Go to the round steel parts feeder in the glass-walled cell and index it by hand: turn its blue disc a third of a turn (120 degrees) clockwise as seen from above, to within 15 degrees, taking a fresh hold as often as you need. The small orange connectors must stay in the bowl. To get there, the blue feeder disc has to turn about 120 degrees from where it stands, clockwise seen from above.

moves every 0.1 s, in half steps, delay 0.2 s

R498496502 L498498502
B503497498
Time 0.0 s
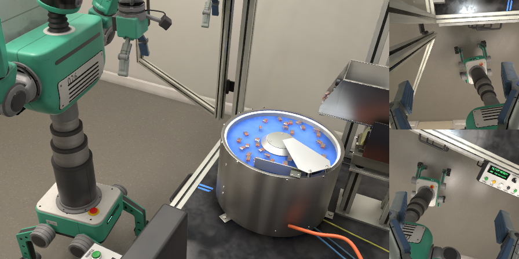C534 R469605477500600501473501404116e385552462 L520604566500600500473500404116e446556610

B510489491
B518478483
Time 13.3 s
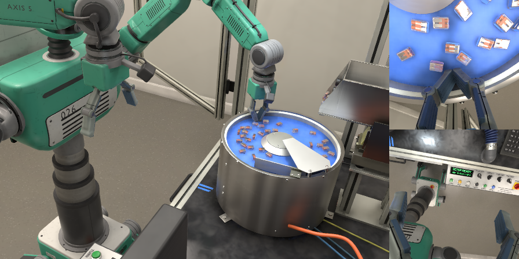C534 R466605412500600501452501412116e381552415 L560662510500600499405500468000e505572565

L525508510500520500500
L525510508500520500500
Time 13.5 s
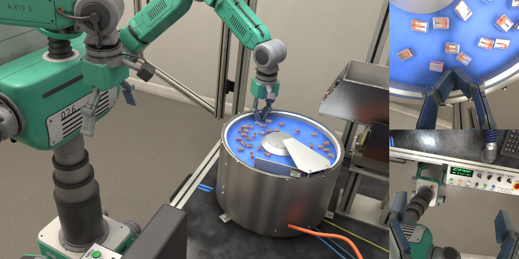C534 R466605413500600501452501412116e381552415 L562662511500600499403500475000e506573566

L523510506502520500500
L525508506502518500500
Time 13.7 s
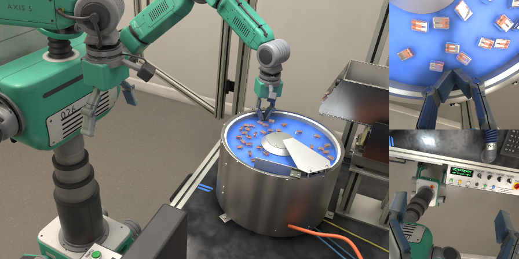C534 R466605413500600501452501412116e381552415 L565662512500600499402500483000e508575567

L524508504500518500500
L524510504500520500500
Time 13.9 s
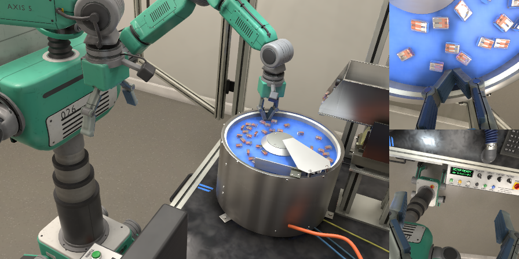C534 R466605413500600501452501412116e381552415 L567662512500600500400500490000e510577567

L524510502500520500500
L524508502500520500500
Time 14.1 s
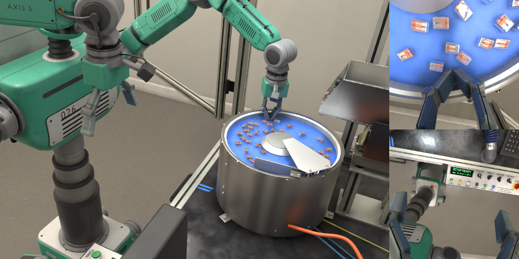C534 R466605413500600501452501412116e381552415 L570662513500600500400500497000e511578567

L524508500500520500500
L524510500500518500500
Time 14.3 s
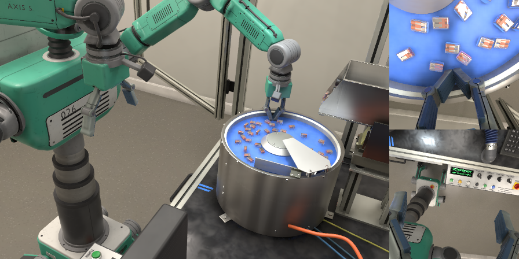C534 R466605413500600501452501412116e381552415 L572662513500600500400500505000e513580567

L524510498500518500500
L522508498500520500500
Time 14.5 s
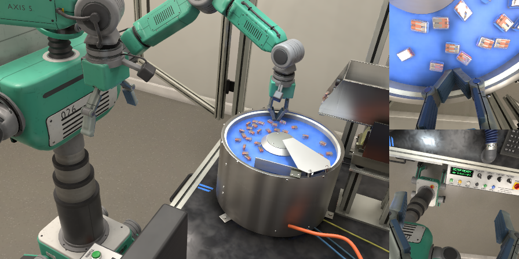C534 R466605413500600501452501412116e381552415 L575662513500600500401500513000e514582566

L522508496500520500500
L524510496500520500500
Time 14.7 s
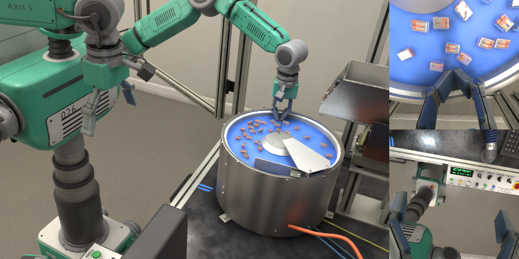C534 R466605413500600501452501412116e381552415 L578662512500600500402500519000e516584566

L522510494500520500500
L520510494500518500500
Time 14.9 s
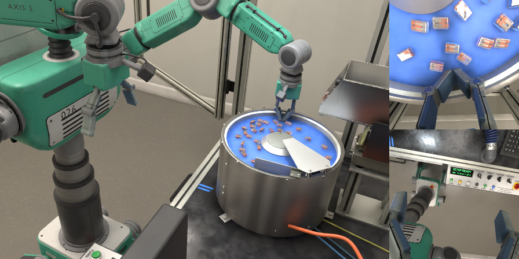C534 R466605413500600501452501412116e381552415 L580662512500600500404500527000e517586565

L518508495500514500500
L514510495500512500500
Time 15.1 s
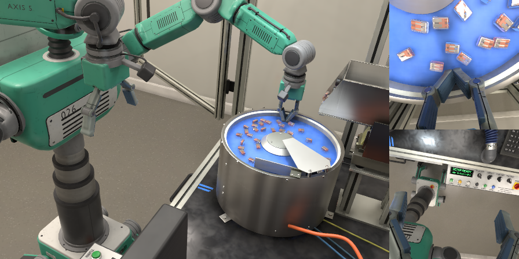C534 R466605413500600501452501412116e381552415 L583662511500600500406500534000e518589563

L510510497500510500500
L506510498500506500500
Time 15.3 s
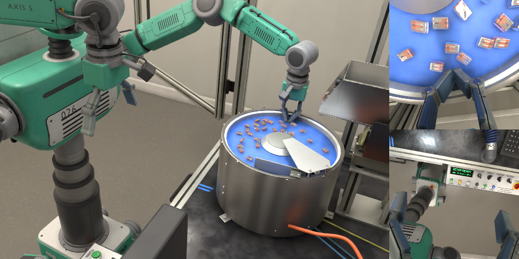C534 R466605413500600501452501412116e381552415 L585662510499600500408500540000e519591562

L504508500500504500500
hold
